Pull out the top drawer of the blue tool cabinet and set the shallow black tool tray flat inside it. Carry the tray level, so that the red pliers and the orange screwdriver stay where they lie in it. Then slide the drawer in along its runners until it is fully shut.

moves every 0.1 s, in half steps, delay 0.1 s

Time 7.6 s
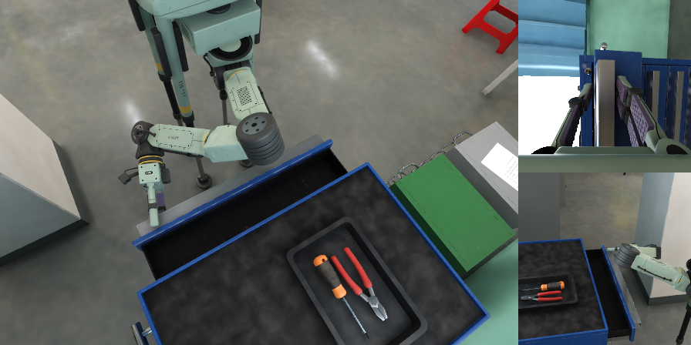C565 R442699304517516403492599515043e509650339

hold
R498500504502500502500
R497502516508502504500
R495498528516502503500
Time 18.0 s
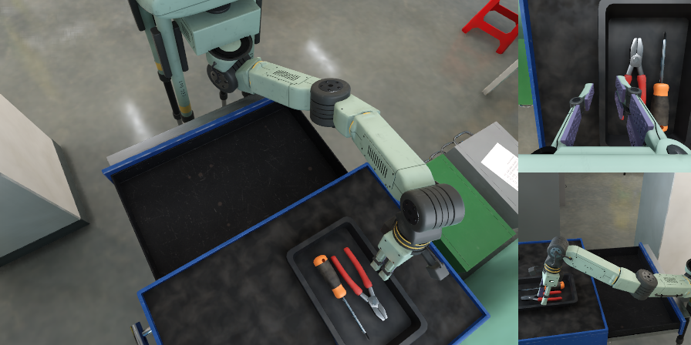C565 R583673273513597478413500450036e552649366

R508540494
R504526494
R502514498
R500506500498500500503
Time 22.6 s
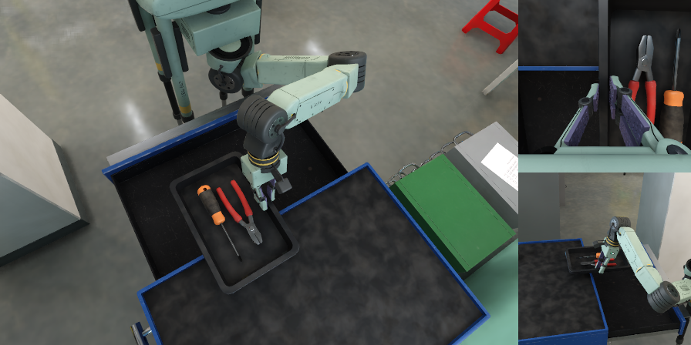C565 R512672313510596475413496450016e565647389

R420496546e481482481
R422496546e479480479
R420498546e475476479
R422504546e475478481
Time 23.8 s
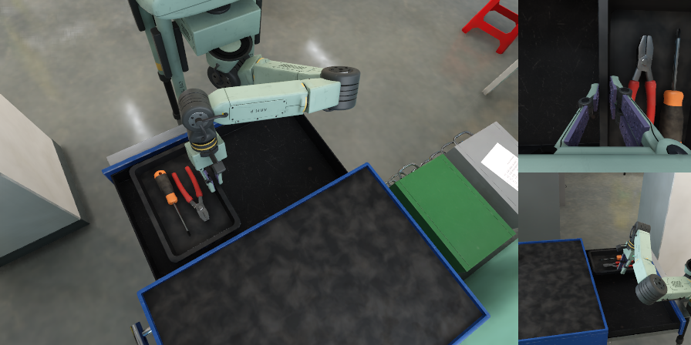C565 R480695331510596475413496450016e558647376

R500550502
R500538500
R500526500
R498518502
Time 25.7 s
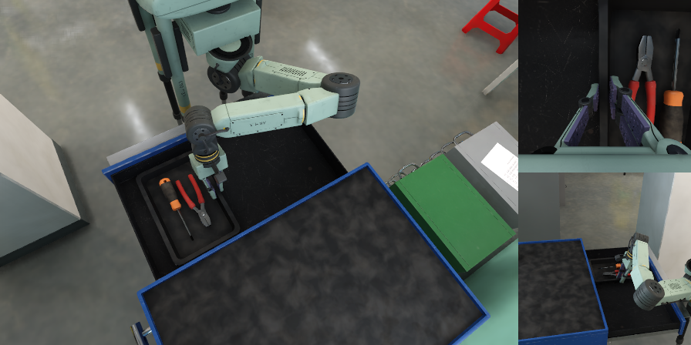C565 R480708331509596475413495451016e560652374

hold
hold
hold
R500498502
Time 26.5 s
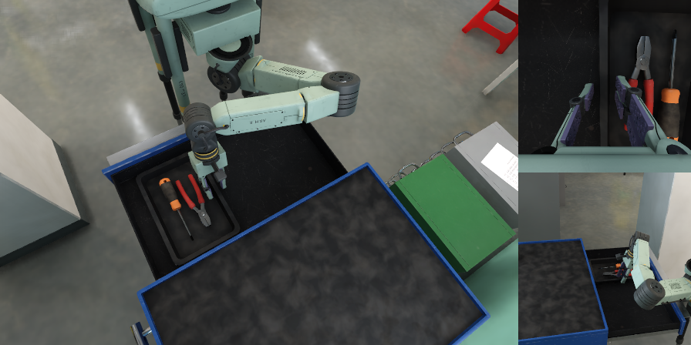C565 R480705332509596475413495451036e560651375

R491418512
R479416519502500498483
R458434540e465456488
R437462561502500498491e453460472
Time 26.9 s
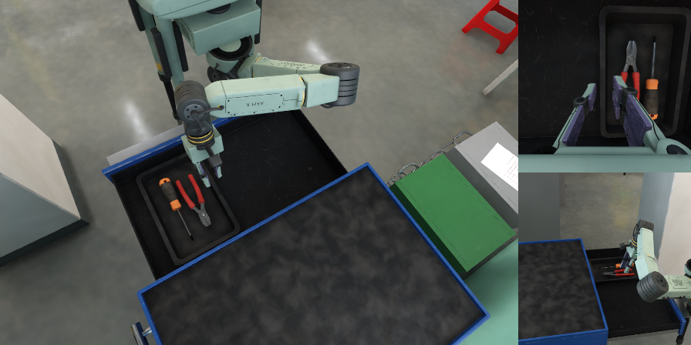C565 R477688335510596475413496451023e556643376

R425486570e441476449
R421498572502500498495e433480441
R420502576e421482436
R422502576502500498497e411490432
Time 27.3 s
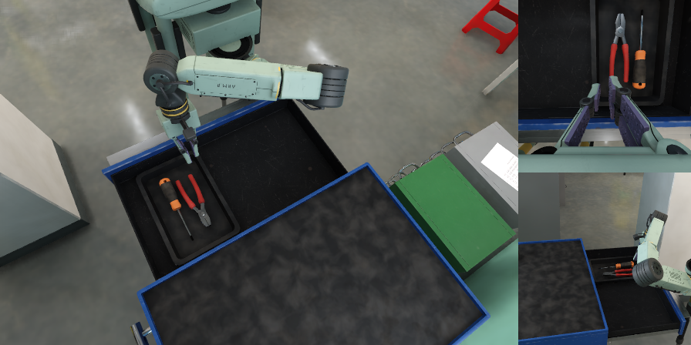C565 R462683349511596476413498451011e544636367

R422502576e397496431
R421502572e393486447
R421502574502500500500e386482457
R423508572502500500493e382486466
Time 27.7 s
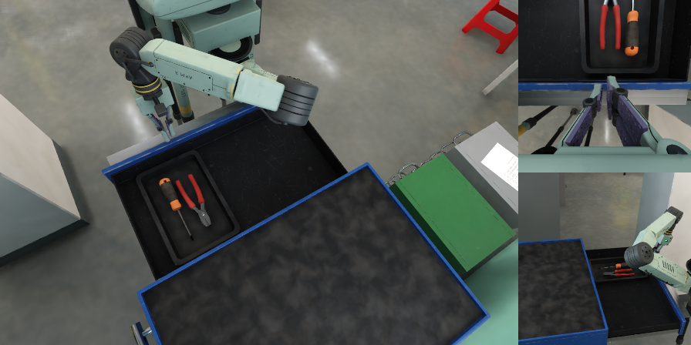C565 R447683363512596476413499451007e523633354

R439528557502500500500e400504469
R456548540e418524466
R477560519e453532470
R496558500e489528480
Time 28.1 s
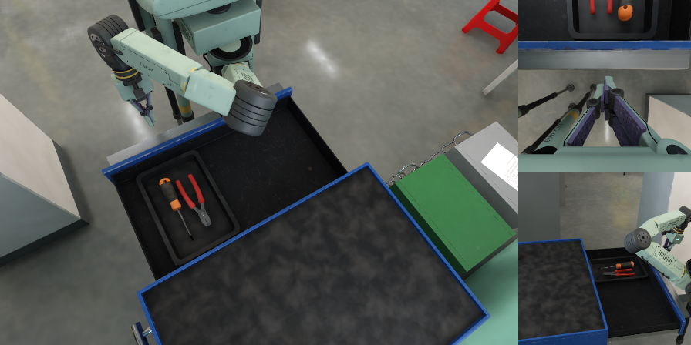C565 R431689378513596476413500451000e500633346

R509540486
R515522475
R517508469
R520502467
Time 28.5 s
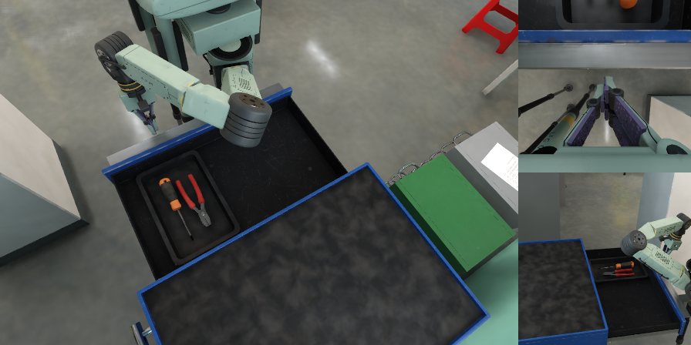C565 R431698376513596477413500451000e501638343

R524500459
R531500444e552528500
R539500428e568522509
R544500418e577520516
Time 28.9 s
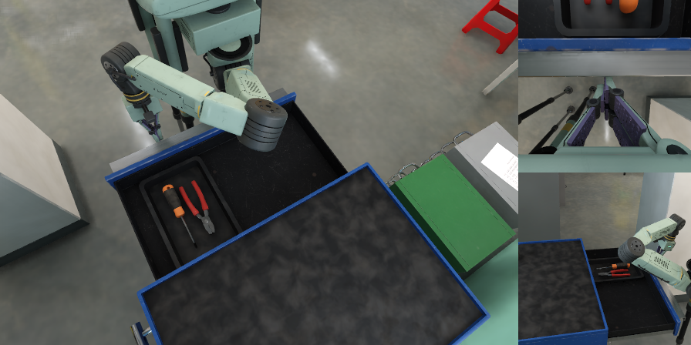C565 R436698367512597477413499451000e511643343

R550500412e577528518
R550500410e571534517
R552500407e565534519
R550500410e559516527
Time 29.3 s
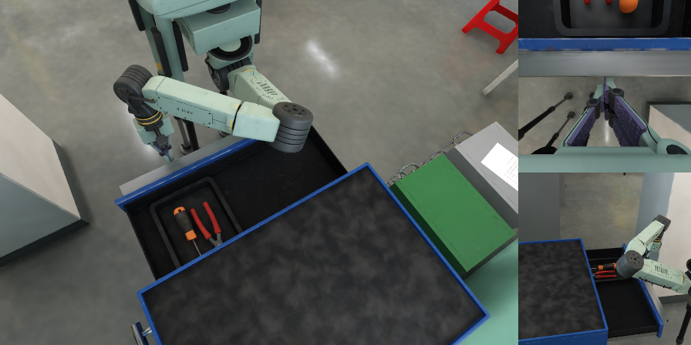C565 R447698349512597478413500451000e527649347

R552500407
R550500408
R550500410e535498526
R548500410e529482531
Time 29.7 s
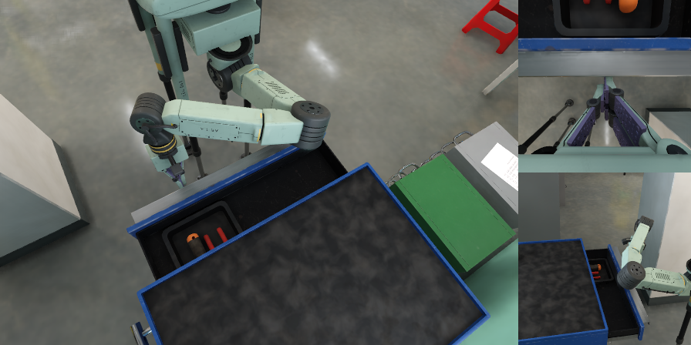C565 R457698331512597478413500451000e539653352

R550498412
R548498414
R542498424
R535498436
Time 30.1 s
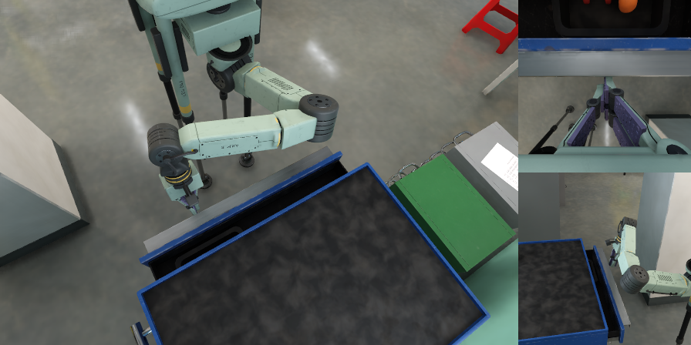C565 R468698312512597478413500451000e544652356

R526498453
R518500467
R513500475
R513500475
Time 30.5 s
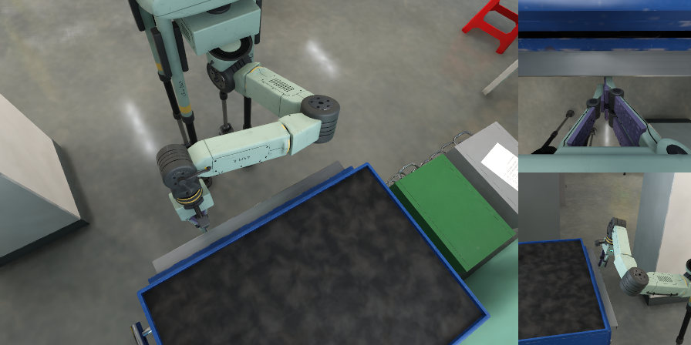C565 R474698301512597478413500451000e545654357

R511500477
R509500484
R504500492
hold
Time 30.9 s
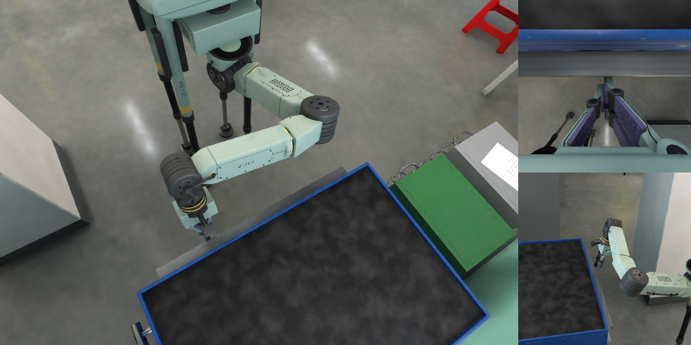C565 R476698297513597478413500451000e545654356

hold
R494496510498498500514
R483490529498498500527
R469474556e494484502
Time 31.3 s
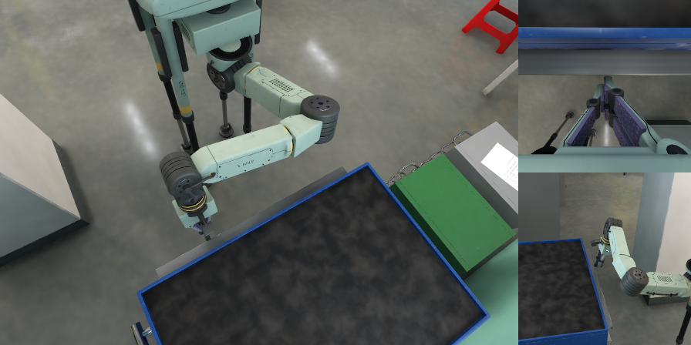C565 R476698298512597478413500450000e545654357

R461458568500500498540e488476501
R461444568500500500540
R465438562502500500540
R474446547502500500540
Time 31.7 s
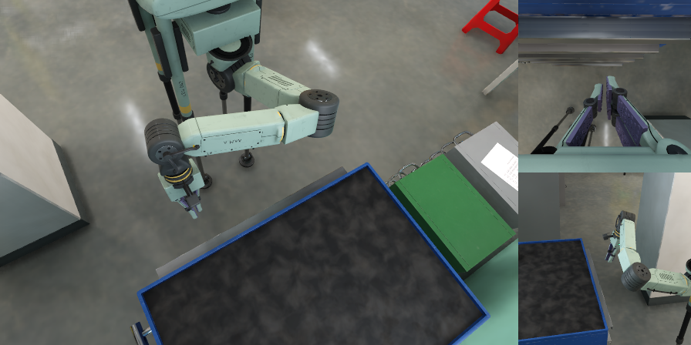C565 R468687312513596477413499450009e543649357

R482462533502500500540
R491480516502500500540
R496494506500500500535
hold
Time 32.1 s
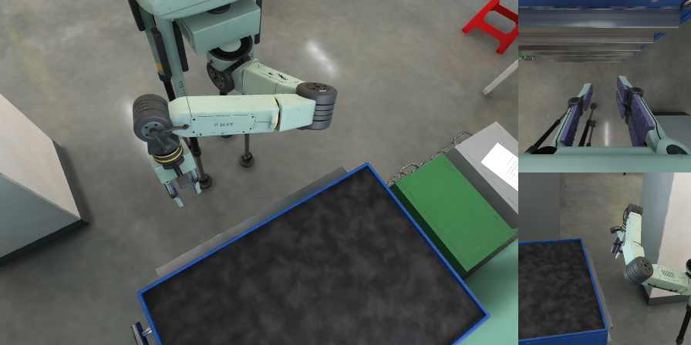C565 R464680318513596477413500450044e540643358

R500500500
hold
hold
hold
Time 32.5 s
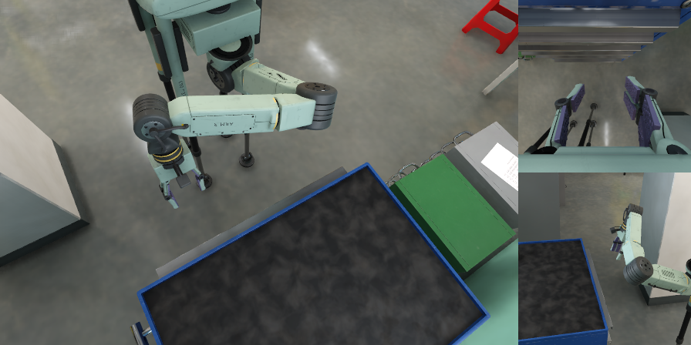C565 R464680318513596477413500450066e540643358

hold
hold
hold
hold
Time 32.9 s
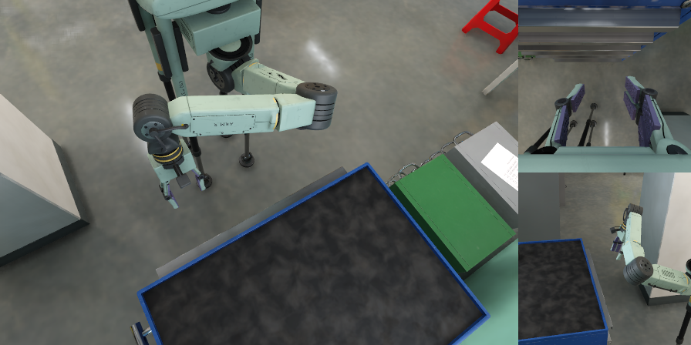C565 R464680318513596477413500450066e540643358

hold
hold
hold
hold
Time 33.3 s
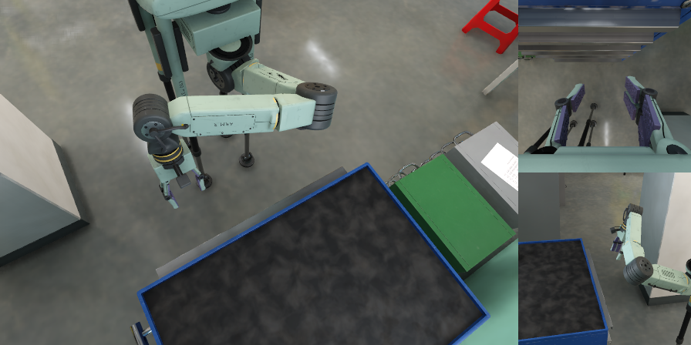C565 R464680318513596477413500450066e540643358

done
